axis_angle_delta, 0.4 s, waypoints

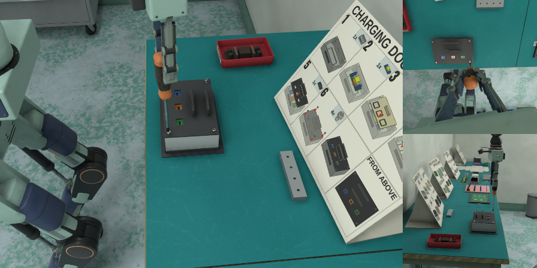R 421 -121 239, 0 -2 -100, 25 -97 2, 31. Base. Camera 435 -707 687, 6 67 -74, 100 -8 0

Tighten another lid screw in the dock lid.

position: 0.1 -0.3 -0.6; rotation: 0.01 -0.02 -1.00 55.2; gripper: 0.0
base: 0.0 0.0 0.0
